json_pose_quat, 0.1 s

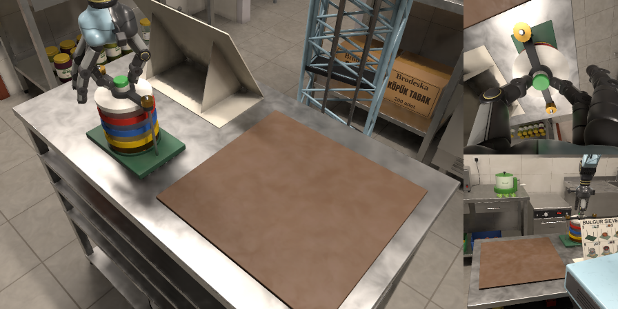R 811 -251 207, 0 0 -100, 86 -51 0, 31, tips 0 -28 175, 30 94 176, 0 27 178, -30 94 176. Base. Camera 1326 393 718, -60 -40 -69, -55 84 -1
{"arm": {"position": [0.811, -0.251, 0.207], "rotation": [0.000, 0.868, 0.497, 0.002], "gripper": 0.031, "thumb": [0.000, -0.028, 0.175], "index": [0.030, 0.094, 0.176], "middle": [0.000, 0.027, 0.178], "ring": [-0.030, 0.094, 0.176]}, "base": [0.000, 0.000, 0.000]}

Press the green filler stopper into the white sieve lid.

{"arm": {"gripper": 0.042, "thumb": [0.000, -0.036, 0.175], "index": [0.030, 0.105, 0.170], "middle": [0.000, 0.034, 0.178], "ring": [-0.030, 0.105, 0.170]}}
